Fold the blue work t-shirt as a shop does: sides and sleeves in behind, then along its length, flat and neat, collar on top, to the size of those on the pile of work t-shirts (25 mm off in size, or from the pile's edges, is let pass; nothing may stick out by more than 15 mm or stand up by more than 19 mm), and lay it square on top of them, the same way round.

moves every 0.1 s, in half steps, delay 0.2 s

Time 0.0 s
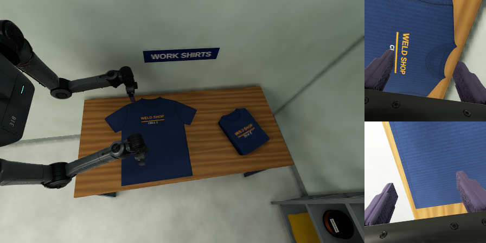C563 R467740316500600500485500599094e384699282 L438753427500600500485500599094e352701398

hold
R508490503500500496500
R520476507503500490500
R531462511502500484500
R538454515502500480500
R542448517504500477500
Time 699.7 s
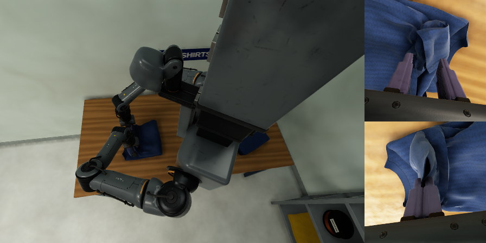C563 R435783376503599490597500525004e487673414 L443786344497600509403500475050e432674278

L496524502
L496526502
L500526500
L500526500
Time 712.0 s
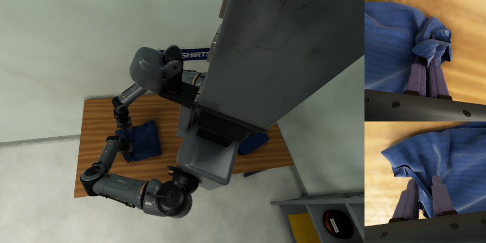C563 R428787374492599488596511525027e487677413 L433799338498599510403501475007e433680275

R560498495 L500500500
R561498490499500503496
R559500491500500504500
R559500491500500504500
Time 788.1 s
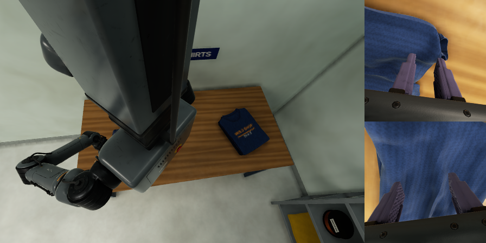C563 R453790372500600500563500422071e485690431 L405799332500600500403500475031e368686284

R459500506500470500496 L508502488
R459500506500470500500 L508504488
R457502507500470500496 L505504491
R457502507501468502500
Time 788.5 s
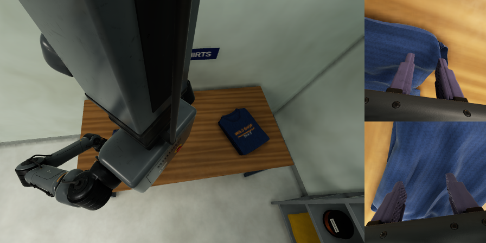C563 R444790373500600500579500439064e479687429 L407800329500600500403500475035e368686283

R457500505501468502496 L501500497500500500505
R458502502500470500500
R458504502500470500496
R456502503500470500500
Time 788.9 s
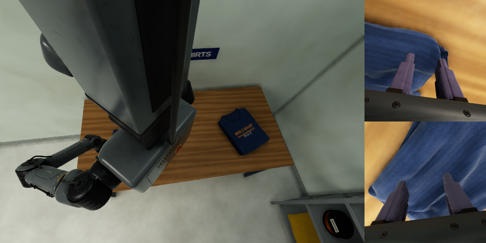C563 R434790375500600500592500460056e473685426 L408800328500600500403500475035e368687282

R456502503500470500497 L501500502500500500497
R457504500500470500500 L500500500
R458504498501472502497e466488479
R458504498501472502500
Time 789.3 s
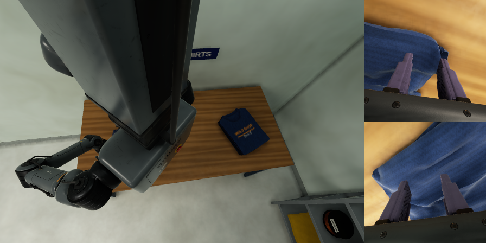C563 R425791375500600500598500482049e466684422 L408800328500600500403500475040e368687282

R458502498500472500497
R460504497500474500500
R460504497500476500500
R461508494500480500500
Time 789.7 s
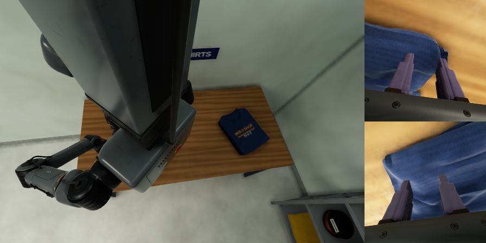C563 R416792374500600500600500504043e459682417 L408800328500600500403500475037e368687282

R463510494500486500496
R464516491500490500500
R467522492501492502500
R468524491501492502500
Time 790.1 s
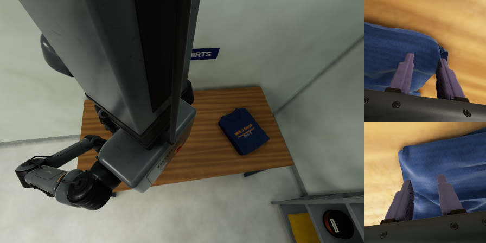C563 R407794373500600500598500518039e453682410 L408800328500600500403500475037e368687282

R468524491500494500500
R470522491500494500500
R475520493501494502503
R486512497
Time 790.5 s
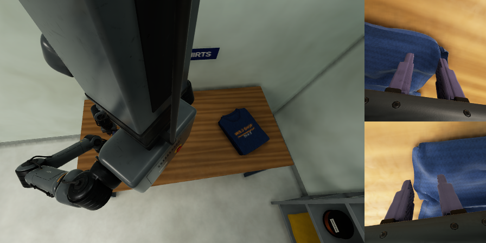C563 R400799371500600500597500523039e449686402 L408800328500600500403500475037e368687282

hold
R500500500500500500500
R500500500500500500503
R499500498500500500495
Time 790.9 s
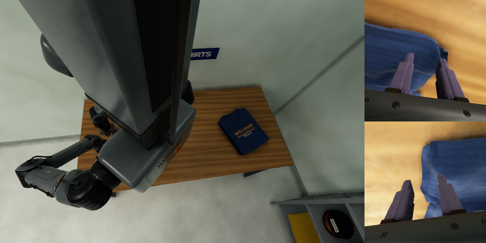C563 R397801371499600500597501525042e448686400 L408800328500600500403500475037e368687282

hold
hold
hold
R501502502 L500504500
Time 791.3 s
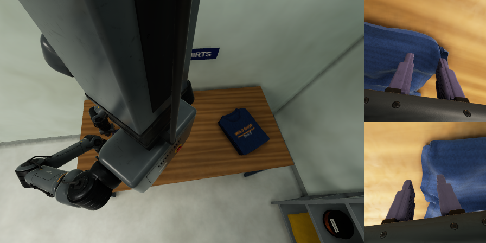C563 R397801370499600500597501525037e448686399 L408800328500600500403500475037e368687282

R501506502 L500508500
R500510500 L503510501
R499512498 L503510501
R500512500 L500512500e502500506
R499512503 L498514501
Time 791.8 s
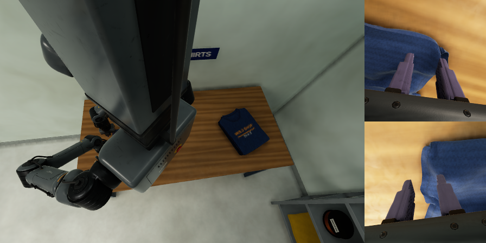C563 R397803370499600500597501525037e448688398 L408802328500600500403500475037e369688282

R498514501 L499514503
R499516498 L503514501
R501516497 L502514499
R500514500 L500514500
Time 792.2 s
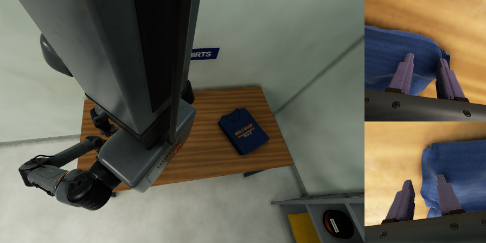C563 R397806371499600500597501525037e449690396 L408805328500600500403500475037e370689284

R499514503499500498500 L500514500
R499514503 L500514500
R500512500 L501512502
R499512498 L501512502
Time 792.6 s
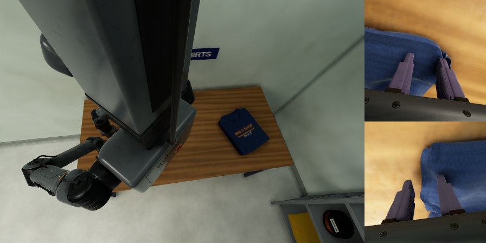C563 R397809371500600500597500525037e448692393 L408808328500600500403500475037e371691284

R498510501 L500510500
R500508500 L500508500
R500504500
L502502499
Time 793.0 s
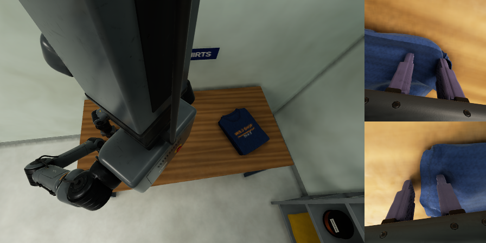C563 R397812371500600500597500525037e448693391 L408810328500600500403500475037e372692284

hold
hold
hold
Re506510500
Re513522501
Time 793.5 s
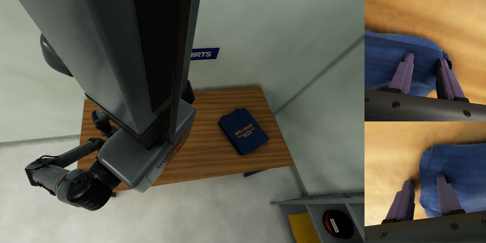C563 R397812371500600500597500525037e448693391 L408811328500600500403499475037e372692284

R500502500e520530502
Re524532501
Re523530499
Re523528499
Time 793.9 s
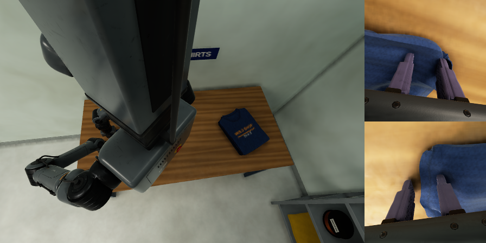C563 R397812371500600500597500525037e452699392 L408811328500600500403499475037e372692284

Re523530497
Re524530496
Re526528494
Re526528494
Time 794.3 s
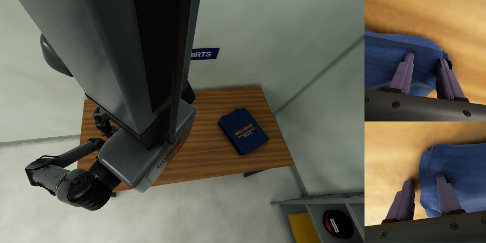C563 R397812371501600500597500525037e457705391 L408811328500600500403499475037e372692284

Re527528491
Re528530489
Re528528489
R500502500e529528486
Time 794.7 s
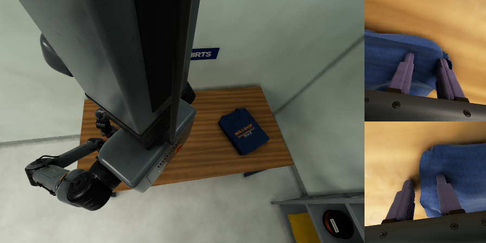C563 R397812371501600499597499525037e463711389 L408811328500600500403500475037e372692284

Re530528483
Re529528482
Re530528479 L500502500
Re530528477
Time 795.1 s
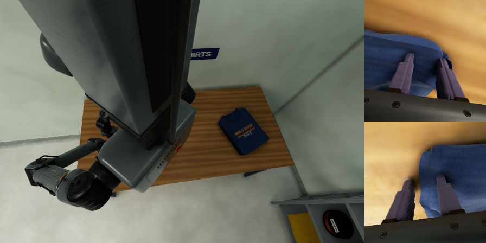C563 R397812371501600499597500525037e469717385 L408811328500600500403500475037e372692284

Re529526475
R500502500503500501500e523520478
R495502498e509508485 L499502498
R490500497 L497502499
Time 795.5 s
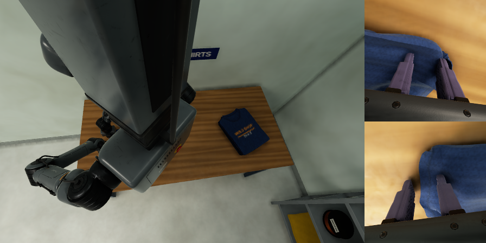C563 R397812371501600500597499525037e474722380 L408811328500600500403500475037e372692284

R488500496 L495500498
R485502495 L493500499
R484500493 L492502497
R484500493 L492502497
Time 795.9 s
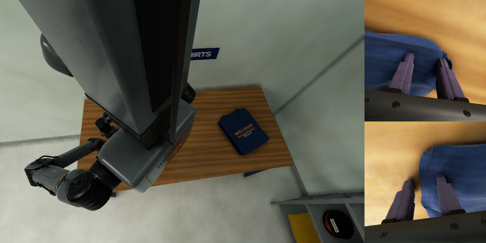C563 R395812370501600500597499525037e473721379 L407811328500600500403500475037e372692284

R482502494 L494502496
R481500495 L492502497
R481500495 L492502497
R482502494 L492500497
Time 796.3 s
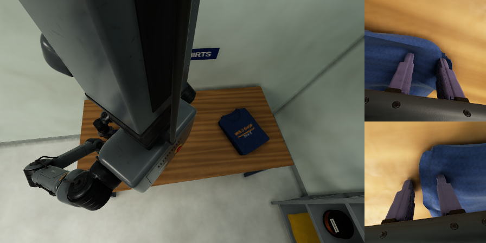C563 R392812369501600500597499525037e469719378 L406811328500600500403500475037e371692283

R482502494 L492502497
R482500494 L492502497
R481502495 L492502497
R482502494 L492502497
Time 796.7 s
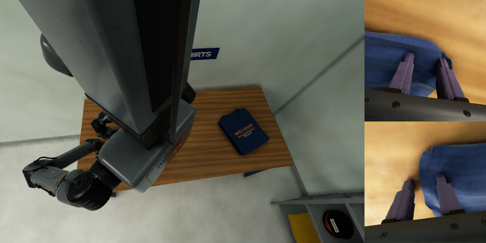C563 R389812369501600500597499525037e465717377 L404811327500600500403500475037e371691282

R482500494 L494502496
R485502495 L495502498
R485502495 L495502498
R488502496 L494502496
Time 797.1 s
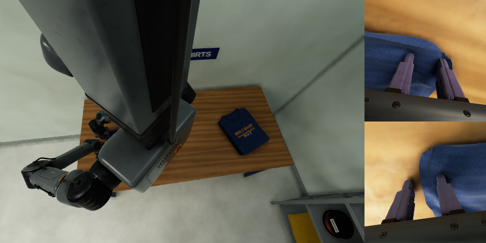C563 R385812368501600500597499525037e460713375 L403811327500600500403500475037e370691281

R488502496 L494500496
R490502496
L497502499
hold
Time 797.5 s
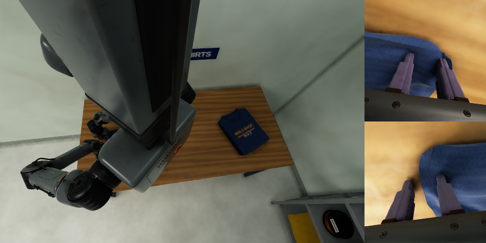C563 R383812367501600500597499525037e457711373 L402811326500600500403500475037e370691281

hold
hold
R499494498 L499496498e496492502
R499486498498500501504 L499490498e494490500
R498482501 L499488498e494490496
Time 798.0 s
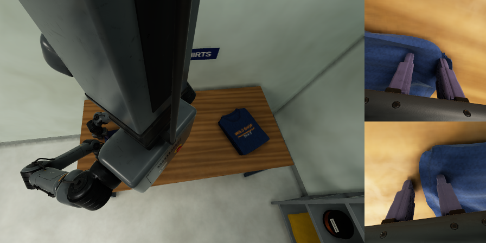C563 R383811367501600500597499525037e458711373 L402811326500600500403500475037e370690281

R499480503 L500486500501500497504e493490494
R500480500 L500484500
R500480500501500502500 L501486497500500500500
R501482502 L502488499
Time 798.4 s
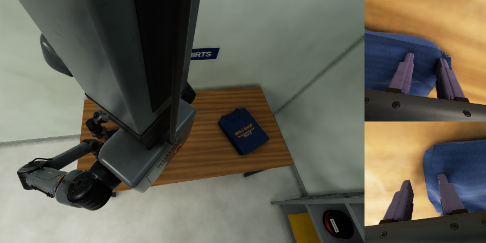C563 R383807367500600500597500525041e460713375 L402808326501600500403501475037e368688280

R502488504 L500490500500500500497
R503492501 L500492500
R510494503498500501503 L502494499
R522498506 L507498501
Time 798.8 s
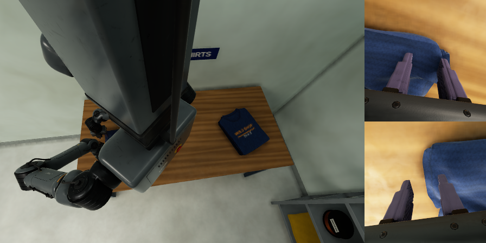C563 R383804367499600500597500525041e462715376 L402805326500600500403500475041e368687279

R532498509 L514500503
R531498507 L514500503
R529500508500500500495 L510502503
R519500503 L503504503
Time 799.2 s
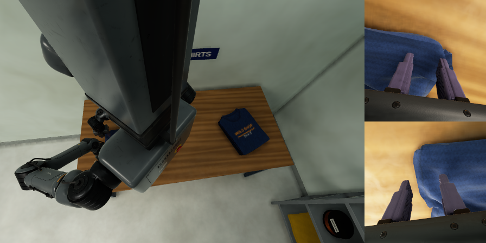C563 R389803369499600500597501525044e469719378 L404805326500600500403500475038e368687280

R510504503 L500506500
R500508500500500500506 L499510498
R500514500 L500514500
R500518500 L501514502
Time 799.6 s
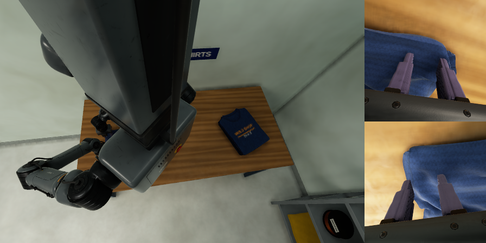C563 R391804370499600500597501525039e472721379 L405806326500600500403500475038e369688280

R500522500 L500516500
R499522498 L499516498
R499522498 L499516498
R500520500 L500514500
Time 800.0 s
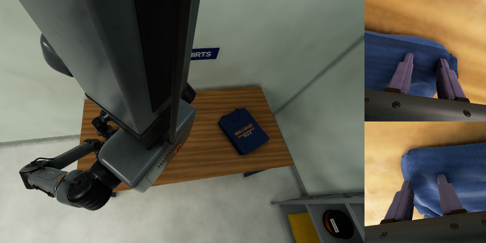C563 R391809369499600500597501525039e471720379 L405810326501600500403501475038e370691281

R499518503 L500512500
R501512502 L500508500
R503508501500500500497
R503508501500500500496
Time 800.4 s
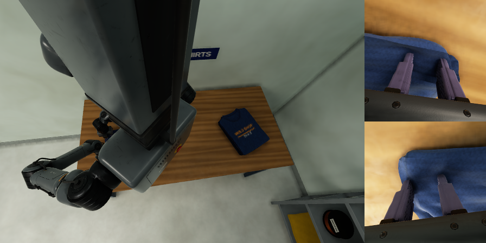C563 R391811370499600500597501525040e469719379 L405811326500600500403500475038e371692281

R503508501500500500509
hold
hold
hold
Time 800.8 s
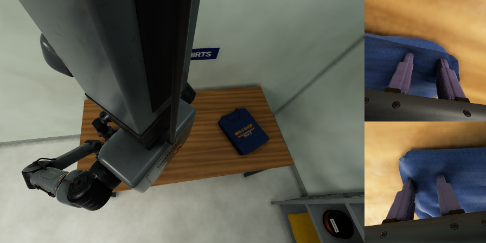C563 R391811370500600500597500525036e468719379 L405811326500600500403500475038e371692281

hold
hold
hold
hold
hold
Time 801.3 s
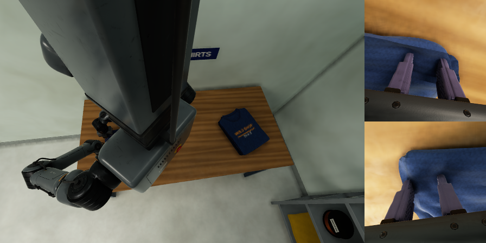C563 R391811370500600500597500525039e468719378 L405811326500600500403500475038e371692281

R504508500499500503496 L502506499500500500497
R506508500499500503492 L504506498500500500493
R507508501 L504506500
R509510501500500500500 L506506500499500498490
R509510501500500500490
R506508500500500500494 L508506499499500498497
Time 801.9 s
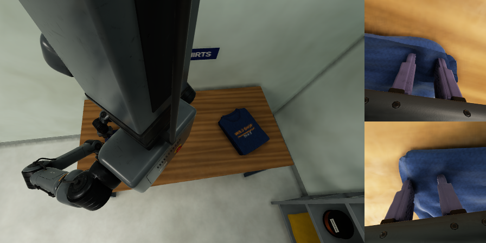C563 R391811370499600500597501525036e469719379 L405811327500600501403500475028e371692281

R506508500
R508508499499500503497 L508506499499500498497
R509508501 Le503500507
R509508501498500501496 L508506499500500500496
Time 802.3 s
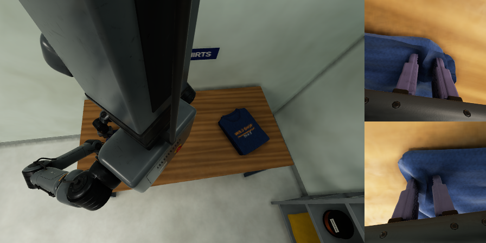C563 R392811370500600500597500525023e470720379 L405811327500600500403500475023e371692282

hold
R508510499500500500497 L508506499499500498497
R509510501 L510506498
R509508501500500500495 L510506498499500498496
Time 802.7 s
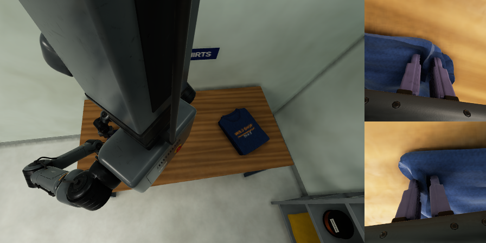C563 R392811370499600500597501525017e471720379 L406811327500600501403500474017e371692282

R511508500
R511510500500500500497 L508506499499500498496
hold
R511510500499500498497 L510506498499500498497
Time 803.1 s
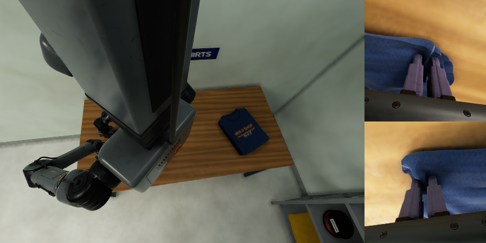C563 R393811370499600500597501525011e472720380 L406811327500600501403500474009e371692283

R513510501
R513510501499500498497 L510506498
R513510501
R513510501 L510506498
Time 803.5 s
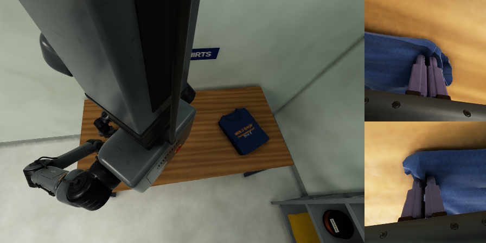C563 R393811370499600500597501526006e472720380 L407811327500600501403500474005e371692283

R513510501 L510506498
R513510501 L510506498
R513510501
hold
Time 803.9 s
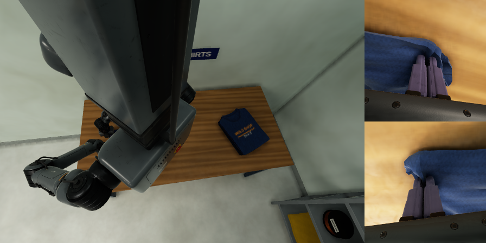C563 R394811370499600500597501526006e472721380 L408811327500600501403500474005e372692283

hold
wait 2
Re510508494
R511510500500500500500e519516483
Re523518478
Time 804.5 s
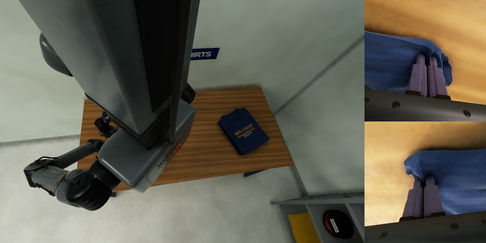C563 R394811370499600500597501526006e473721379 L408811327500600501403500474005e372692283

Re522516474
Re519516473
R511506500 L508504499
R513500501 L508496499
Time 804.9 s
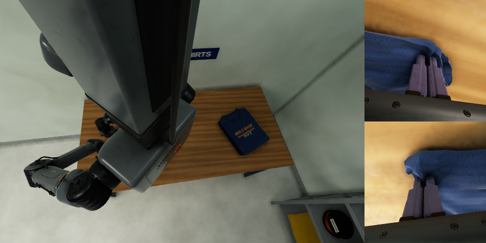C563 R394811370499600500597501526006e478725374 L408811327500600501403500474005e372692283

R512492502501500497490 L508488499
R509484501 L506482498500502500500
R502478499 L502478499
R504476500 L502476499
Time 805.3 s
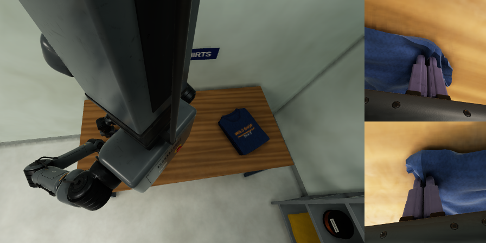C563 R396810371500600500597500526006e480726373 L409810327501600500403501474005e371691282

R507474501 L504474500498500501500
R507472501 L505472502e493482509
R508472503499500498500 L508470503
R507470501 L507470501
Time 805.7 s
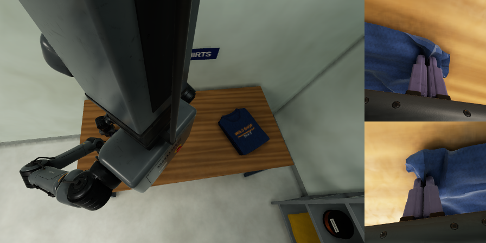C563 R397804371500600500597500525005e483727372 L410804327500600500403500475005e369688283

R507470501 L507470501
R507470501 L509470501
R510470503 L510470503
R510472503 L510472503
